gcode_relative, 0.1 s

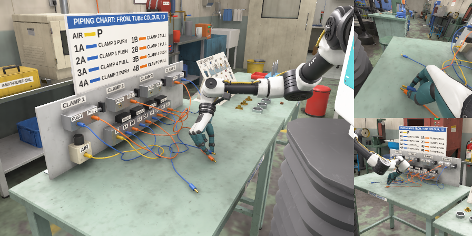R 333 -350 37, -35 33 -88, 69 73 0, 1, tips 15 36 124, 16 58 125, 7 45 63, -10 43 56, -22 42 51. Base. Camera 353 537 528, 10 -92 -38, -99 -11 1

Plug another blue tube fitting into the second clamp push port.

G91 G1 X2.5 Y1.3 Z0.3 A0.0 B0.3 C-0.8 S0.0
M100 (thumb) 1.0 1.1 0.0
